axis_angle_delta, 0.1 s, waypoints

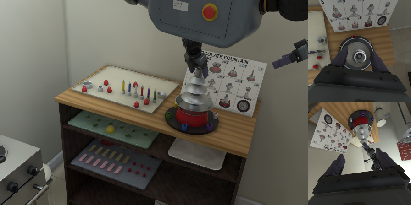R 376 -182 429, 7 76 -64, -100 9 0, 94. L 382 170 268, 49 -6 -87, -12 -99 0, 68. Base. Camera -896 -429 861, 73 48 -49, 58 -81 7

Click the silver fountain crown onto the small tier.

right position: 0.0 0.0 -0.1; rotation: -0.03 0.74 -0.67 0.6
left position: -1.4 0.2 3.0; rotation: -0.38 -0.18 0.91 0.6
base: 0.0 0.0 0.0
